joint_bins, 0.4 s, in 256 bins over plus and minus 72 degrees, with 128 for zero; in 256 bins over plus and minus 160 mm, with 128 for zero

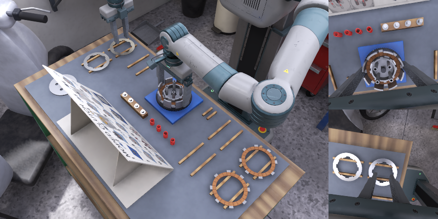R joints 77 66 -85 129 -99 88 -28, 456 -337 72, 0 0 -100, -100 0 0, 40. L joints 78 21 -87 115 79 -93 93, 492 27 64, 0 0 -100, 1 -100 0, 121. Torso joints 729. Camera 976 531 909, -39 -45 -81, -75 66 -1

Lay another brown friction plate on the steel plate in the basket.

128 128 128 128 128 128 128 79 128 128 128 128 128 128 128 253 128
